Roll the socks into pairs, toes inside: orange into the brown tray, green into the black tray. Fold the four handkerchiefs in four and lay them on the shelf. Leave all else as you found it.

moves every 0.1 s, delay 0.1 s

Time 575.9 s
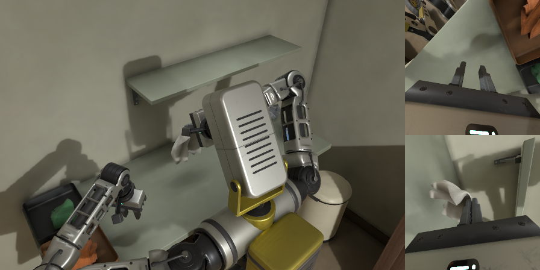C537 R488662476447550569469413539002e570628486 L446707419504598520402500520031e419674343

hold
hold
hold
hold
hold
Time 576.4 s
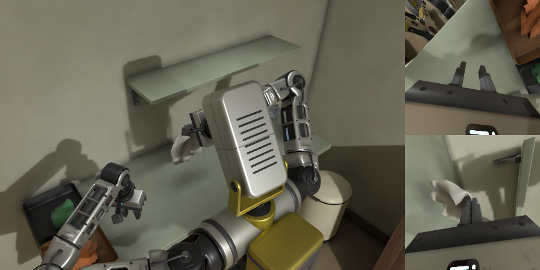C537 R488662476447550569469413539002e570628486 L446707419504598520402500520031e419674343

hold
hold
hold
hold
hold
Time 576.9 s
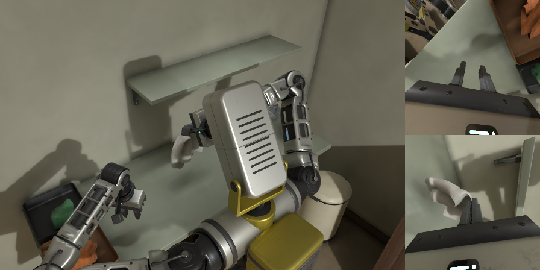C537 R488662476447550569469413539002e570628486 L446707419504598520402500520031e419674343

hold
hold
hold
hold
hold
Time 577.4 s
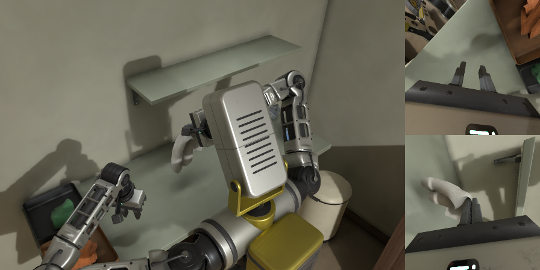C537 R488662476447550569469413539002e570628486 L446707419504598520402500520031e419674343

hold
hold
hold
hold
hold
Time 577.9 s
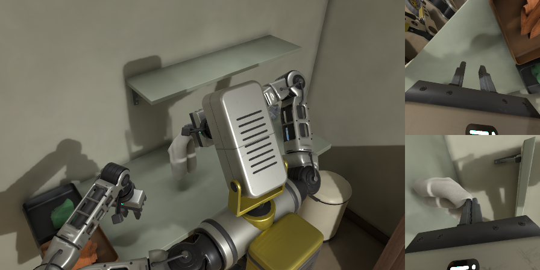C537 R488662476447550569469413539002e570628486 L446707419504598520402500520031e419674343

hold
hold
hold
hold
hold
